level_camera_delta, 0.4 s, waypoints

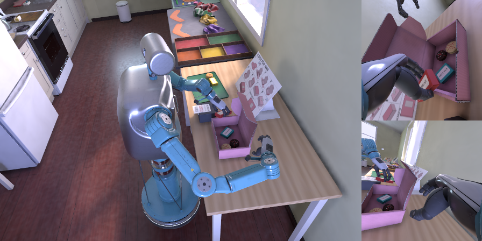R 289 949 753, -19 79 59, 53 -42 74, 57, tips 15 11 124, 21 82 126, 4 83 125. L 160 1028 1084, 23 96 14, -75 8 66, 41, tips 15 -10 124, 21 -64 126, 4 -67 125. Base. Camera 1166, -6 70 71, 100 9 0

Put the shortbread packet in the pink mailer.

R500500500500500500500t500500500i500500500m500500500 L527549452510499503485t501483498i500510497m500506498
